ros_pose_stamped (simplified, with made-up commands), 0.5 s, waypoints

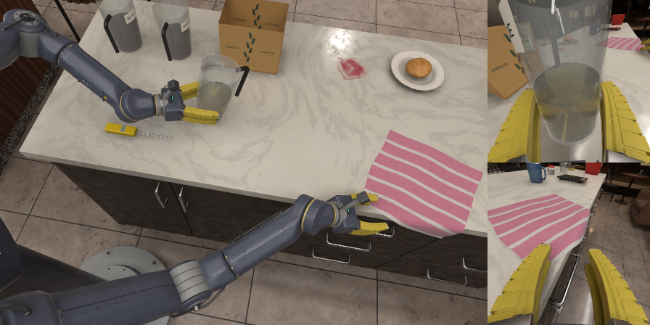R 840 -519 22, 77 -49 -40, -54 -84 -1, 61. L 712 49 83, 87 -42 -25, -43 -90 0, 98. Camera 347 -480 922, 32 33 -89, 75 -66 2
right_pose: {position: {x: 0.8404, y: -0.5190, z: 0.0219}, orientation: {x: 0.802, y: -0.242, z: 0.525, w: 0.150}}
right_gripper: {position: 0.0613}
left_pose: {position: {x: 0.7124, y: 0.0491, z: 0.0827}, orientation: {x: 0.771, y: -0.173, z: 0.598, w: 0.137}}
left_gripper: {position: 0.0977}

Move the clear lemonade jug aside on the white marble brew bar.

right_pose: {position: {x: 0.8400, y: -0.5182, z: 0.0180}, orientation: {x: 0.805, y: -0.239, z: 0.521, w: 0.154}}
right_gripper: {position: 0.0604}
left_pose: {position: {x: 0.6709, y: 0.1530, z: 0.0827}, orientation: {x: 0.769, y: -0.171, z: 0.601, w: 0.136}}
left_gripper: {position: 0.0875}
